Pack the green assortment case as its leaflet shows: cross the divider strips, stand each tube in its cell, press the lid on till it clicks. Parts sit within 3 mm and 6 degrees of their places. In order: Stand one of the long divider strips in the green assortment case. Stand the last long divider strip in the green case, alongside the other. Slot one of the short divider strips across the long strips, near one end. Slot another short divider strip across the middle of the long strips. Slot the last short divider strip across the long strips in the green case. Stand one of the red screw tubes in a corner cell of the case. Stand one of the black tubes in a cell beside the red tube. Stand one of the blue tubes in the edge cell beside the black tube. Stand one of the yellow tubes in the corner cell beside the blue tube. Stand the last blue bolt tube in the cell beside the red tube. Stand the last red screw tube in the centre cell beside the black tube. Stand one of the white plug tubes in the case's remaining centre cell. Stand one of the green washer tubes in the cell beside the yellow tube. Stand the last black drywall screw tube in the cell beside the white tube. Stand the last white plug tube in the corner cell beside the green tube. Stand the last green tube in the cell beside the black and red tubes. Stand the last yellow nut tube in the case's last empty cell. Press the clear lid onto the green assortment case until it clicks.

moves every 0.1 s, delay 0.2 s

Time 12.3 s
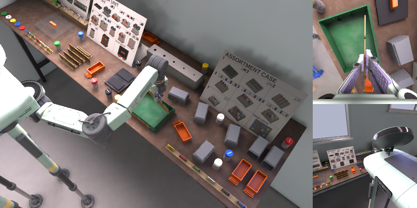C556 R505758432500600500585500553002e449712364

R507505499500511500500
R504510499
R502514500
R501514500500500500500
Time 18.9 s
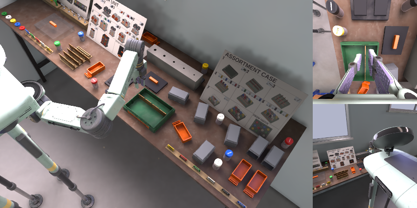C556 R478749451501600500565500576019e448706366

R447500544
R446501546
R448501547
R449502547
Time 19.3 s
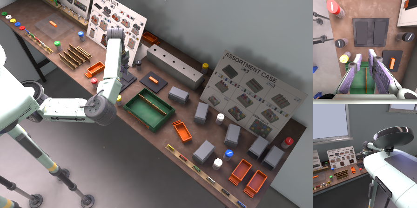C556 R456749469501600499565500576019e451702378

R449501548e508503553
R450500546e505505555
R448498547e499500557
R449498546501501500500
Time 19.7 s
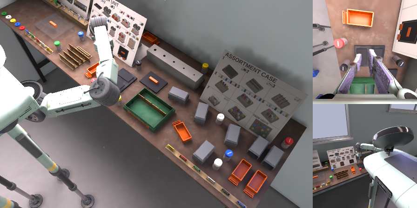C556 R434749488500600499565500576019e453699397

R448498547e490501560
R448501546e488509562
R447503546e482507562
R447503545
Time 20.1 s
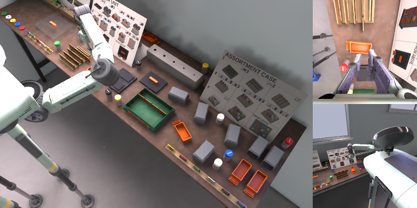C556 R412749507500600500566500575019e450698422

R448505545
R455518539
R467531530501501500500
R481532518
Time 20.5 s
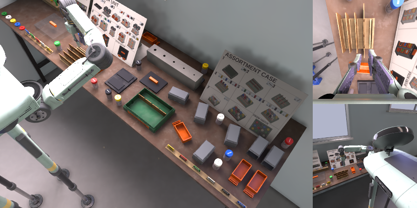C556 R391751525500600499566500575019e441700447

R490526510
R497514504
R500506501
hold
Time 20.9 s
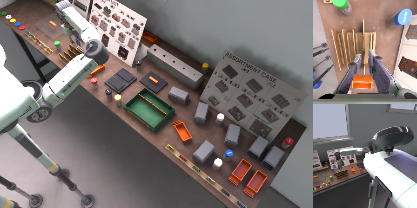C556 R383762531500600499567500575019e435704457

R500500500
R500501500
R500508498500499500500
R501516497500498500500
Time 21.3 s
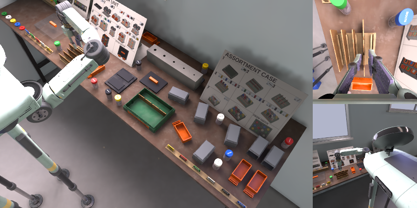C556 R383763531500600500567500575019e435705458

R501522497
R501523499500499500481
R500518500
R499513500
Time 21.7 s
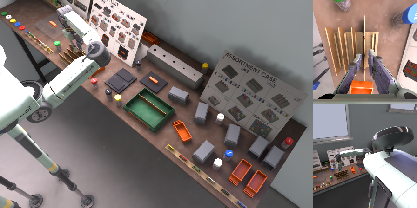C556 R383770530500600500565500576019e436708457

R499507500
hold
hold
hold
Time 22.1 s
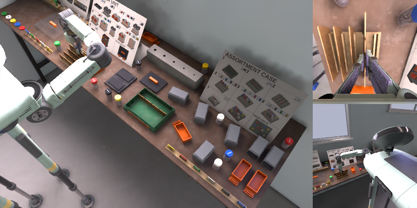C556 R383774530500600500565500576002e437710458

hold
R500499500
R501494500
R501488500
R501481500
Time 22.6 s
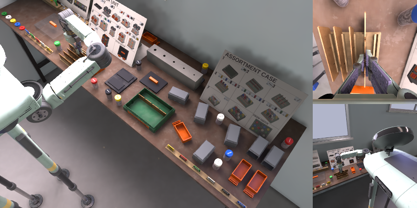C556 R383774530500600500565500576002e437710458

R501476501
R500472501
R500470500
R500473499
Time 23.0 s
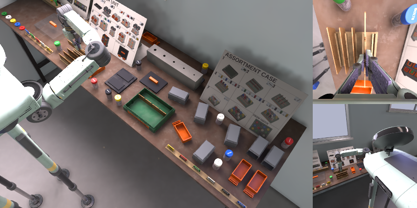C556 R383766531500600500565500576002e436707457

R499481499
R499490500
hold
hold
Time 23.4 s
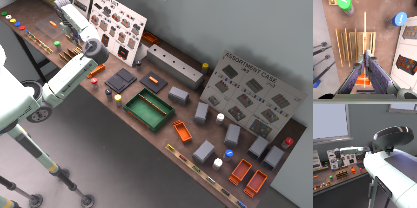C556 R383756530500600500565500576002e435702456

hold
R507496493
R514491486
R524488475
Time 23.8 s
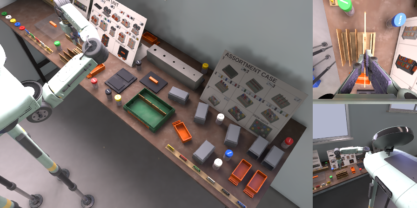C556 R383755530500600500565500576002e434702456

R532488465
R540493457
R545498453
R546500451
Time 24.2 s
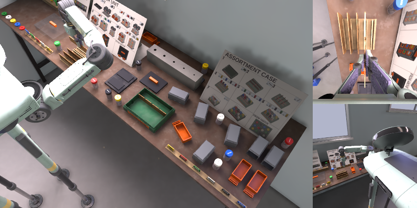C556 R394751519500600501565499576002e441700446

R546499451
R547499450
R548500449
R549500449
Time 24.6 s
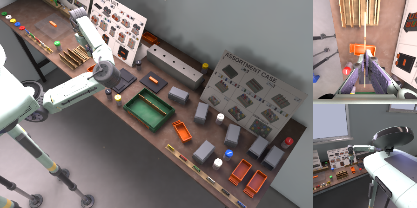C556 R413750500500600501565499576002e452701422

R550500449
R549501451
R549502451e493507443
R550502451e487500445
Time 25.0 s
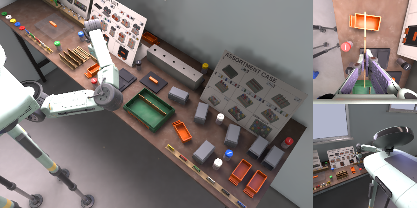C556 R433750479500600501565499576002e456706396

R550501451e485501450
R549500452e484502456
R550500450e480496457
R548500450e480496463
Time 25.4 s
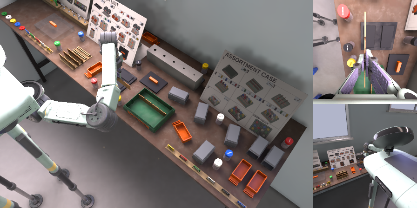C556 R453751460500600500565500576002e452708373

R547501452
R542509459
R535517465
R523521477
